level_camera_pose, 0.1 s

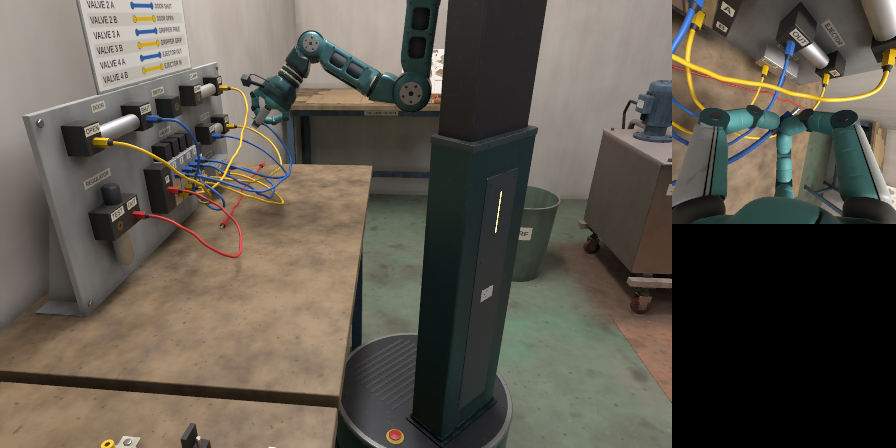R -211 258 1236, -57 69 45, 29 -35 89, 7, tips 0 -14 137, 5 3 132, -14 8 137. Base. Camera 1290, -1 42 91, 100 2 0
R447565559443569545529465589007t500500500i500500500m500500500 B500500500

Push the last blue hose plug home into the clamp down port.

R441560556436567537516464592000t500506496i502502502m507494494
